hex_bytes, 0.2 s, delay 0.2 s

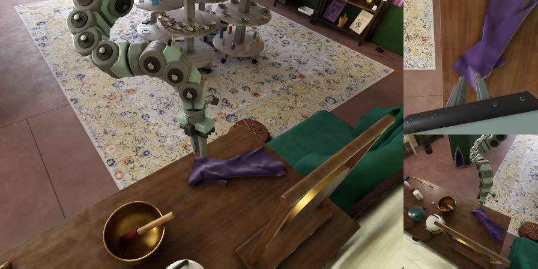R 27 689 552, 13 98 -16, 78 -20 -59, 21. Base. Camera 775, 4 74 68, 100 -5 0

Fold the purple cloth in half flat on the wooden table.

7DF87A80F82D833636CF5800800800
